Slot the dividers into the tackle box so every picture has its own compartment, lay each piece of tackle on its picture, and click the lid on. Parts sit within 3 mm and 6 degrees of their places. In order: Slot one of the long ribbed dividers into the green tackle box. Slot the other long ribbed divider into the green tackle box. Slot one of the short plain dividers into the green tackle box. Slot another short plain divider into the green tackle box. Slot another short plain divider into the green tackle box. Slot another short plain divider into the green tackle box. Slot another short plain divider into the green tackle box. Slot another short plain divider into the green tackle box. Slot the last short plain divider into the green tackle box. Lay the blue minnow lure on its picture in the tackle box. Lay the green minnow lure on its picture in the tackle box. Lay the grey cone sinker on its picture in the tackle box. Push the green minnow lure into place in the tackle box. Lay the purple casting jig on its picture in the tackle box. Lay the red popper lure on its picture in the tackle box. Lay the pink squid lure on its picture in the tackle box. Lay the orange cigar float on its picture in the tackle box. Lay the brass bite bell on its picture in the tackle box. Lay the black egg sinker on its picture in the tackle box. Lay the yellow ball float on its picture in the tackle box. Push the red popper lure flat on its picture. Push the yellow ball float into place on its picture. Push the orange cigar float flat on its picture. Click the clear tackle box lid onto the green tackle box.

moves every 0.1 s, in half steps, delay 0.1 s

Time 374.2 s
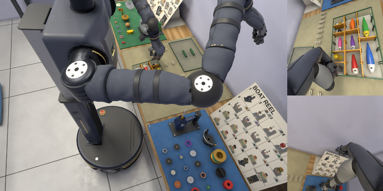C558 R592619385500600500600500500096t515488623i521606624m504606625r487607622l472604602e540598313 L522729458472595511427471562000t521456580i517453624m506457575r490460567l478461560e476633523

hold
hold
hold
hold
L504500488497500493500
L510500475492500486500
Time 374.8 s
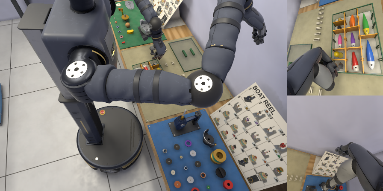C558 R592619385500600500600500500096t515488623i521606624m504606625r487607622l472604602e540598313 L523729460468594514428466561000t521456580i517453624m506457575r490460567l478461560e479634522

L519502461487500477500
L523506453482498470500
L505506468483498472500
L480506493484500476500
L464506507488500479500
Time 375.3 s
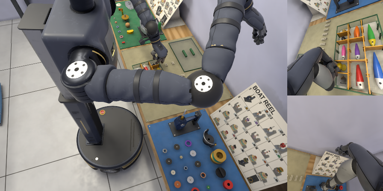C558 R592619385500600500600500500096t515488623i521606624m504606625r487607622l472604602e540598313 L527730450487599502423488563000t521456580i517453624m506457575r490460567l478461560e477637521

L460506509488498481500
L462506508488498481500
L467506508489500483500
L472504511492500484500
L473504513492500486500
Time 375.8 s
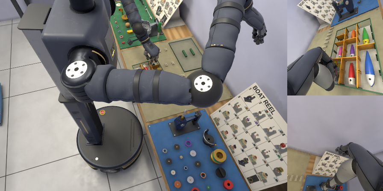C558 R592619385500600500600500500096t515488623i521606624m504606625r487607622l472604602e540598313 L518731452506599491422511562000t521456580i517453624m506457575r490460567l478461560e464634524

L473504513492500486500
L471506513493500488500
L471506513493500488500
L474506510493500488500
L480504503495500491500e482502498
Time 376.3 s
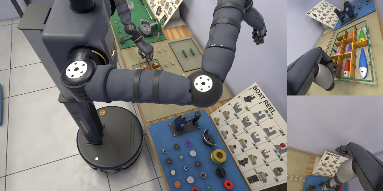C558 R592619385500600500600500500096t515488623i521606624m504606625r487607622l472604602e540598313 L511732455518597485425524561000t521456580i517453624m506457575r490460567l478461560e455633524

Le489504498
hold
hold
L500516500
L497532499
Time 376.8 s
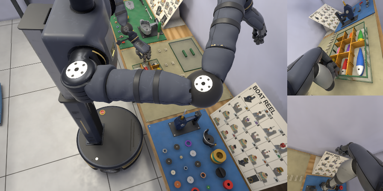C558 R592619385500600500600500500096t515488623i521606624m504606625r487607622l472604602e540598313 L509733456521596483425527561000t521456580i517453624m506457575r490460567l478461560e454633524

L497530499
L498518501
L501510502
L502506499
L501504497
